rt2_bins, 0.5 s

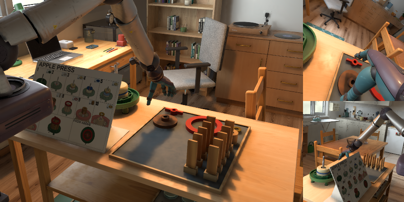R 679 -167 114, 3 12 -99, 98 -21 0, 96, tips 15 -19 119, 21 110 123, 4 113 122, -13 114 118, -28 111 98. Base. Camera -425 -663 651, 82 39 -41, 43 -90 1

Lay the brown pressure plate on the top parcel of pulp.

0 123 108 112 124 130 124 0 128 128 128 128 128 128 128 128 128 128 128 128 128 128 128 128 128 128
